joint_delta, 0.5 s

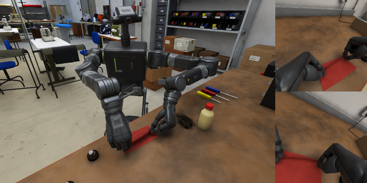R joints 100 -10 -70 32 -111 67 -161, 688 111 26, -12 9 -99, 90 42 -8, 0, tips 14 41 125, 17 54 126, 6 44 69, -10 41 61, -22 40 56. L joints 107 60 -98 107 69 -50 105, 598 205 22, 17 -66 -73, -84 -49 25, 0, tips 13 -40 126, 17 -51 126, 6 -44 69, -10 -41 62, -22 -40 56. Torso joints 168. Camera 1030 183 451, -87 -9 -49, -10 99 1

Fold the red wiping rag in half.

R500503500505499501502500t501506498i501494498m500500500l500500500 L501499501503498497504501t502492498i501507498m500500500l501500500
